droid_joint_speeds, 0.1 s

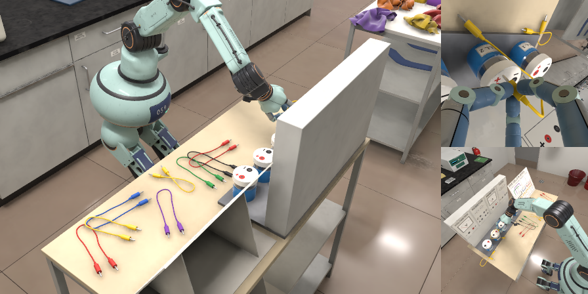R joints 22 35 79 55 66 -116, 596 -62 147, 30 63 -71, 29 65 70, 8, tips 0 -10 143, 12 5 144, -12 5 144. Torso joints 205. Base. Camera 1004 -1303 984, -37 70 -61, 88 48 2

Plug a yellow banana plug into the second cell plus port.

[0.00, 0.19, -0.26, 0.14, 0.10, -0.01, 1.00, 0.000, 0.000, 0.000, 0.000, 0.000, 0.000, 0.000, 0.000, 0.000, 0.000, 0.000, 0.000, 0.00]
